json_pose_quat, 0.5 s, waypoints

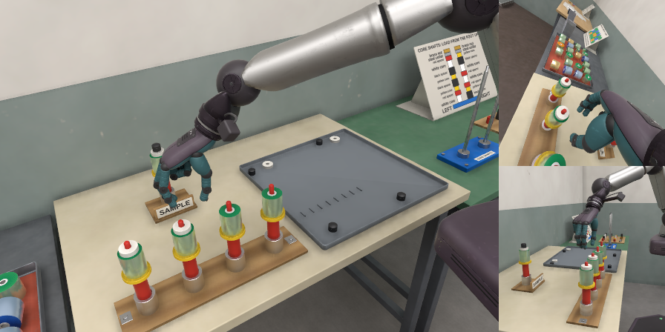R 268 622 214, -2 2 -100, 9 100 2, 43, tips 15 18 125, 24 76 126, 6 76 126, -10 40 62, -21 39 56. Base. Camera -308 597 628, 83 -14 -53, -21 -97 -7
{"arm": {"position": [0.268, 0.622, 0.214], "rotation": [0.011, -0.045, -0.999, -0.011], "gripper": 0.043, "thumb": [0.015, 0.018, 0.125], "index": [0.024, 0.076, 0.126], "middle": [0.006, 0.076, 0.126], "ring": [-0.010, 0.040, 0.062], "little": [-0.021, 0.039, 0.056]}, "base": [0.000, 0.000, 0.000]}

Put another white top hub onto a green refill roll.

{"arm": {"position": [0.450, 0.502, 0.164], "rotation": [0.008, -0.026, -1.000, -0.007], "index": [0.023, 0.076, 0.126], "ring": [-0.010, 0.040, 0.066], "little": [-0.021, 0.039, 0.060]}}
